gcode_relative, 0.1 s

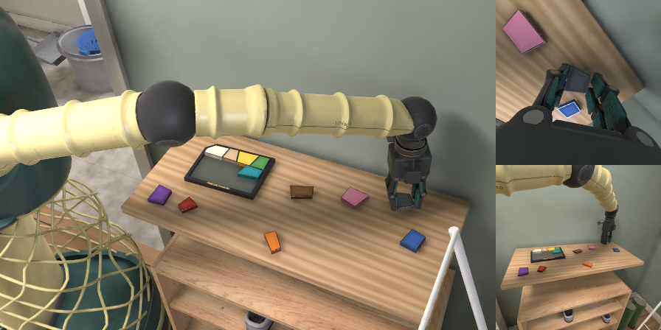R 1021 -132 50, 1 0 -100, 100 8 1, 40. Base. Camera 840 -1040 1076, -12 70 -71, 99 8 -10

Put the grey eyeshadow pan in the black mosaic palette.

G91 G1 X-12.9 Y3.9 Z5.0 A0.1 B0.0 C-4.2 S36.1
